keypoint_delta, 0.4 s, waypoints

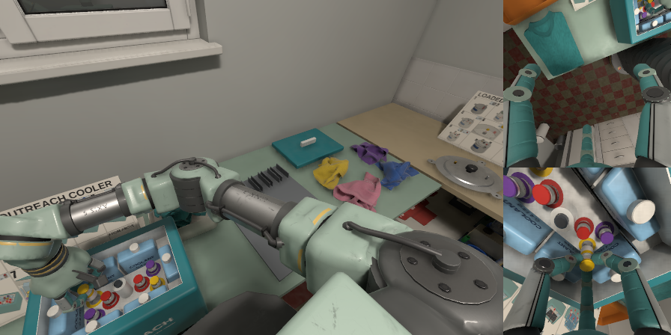R -385 539 187, -11 99 3, -68 -6 -73, 15, tips 0 -16 146, 14 7 145, -13 7 146. L -602 189 -66, 0 100 0, 79 0 62, 142, tips 0 82 147, 71 -41 147, -71 -41 147. Base. Head -38 41. Camera 731, 0 66 75, 100 0 0

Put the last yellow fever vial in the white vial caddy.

R502524500484498490504500512t500511495i487490492m512492493 L500500500 B500500500 E501500
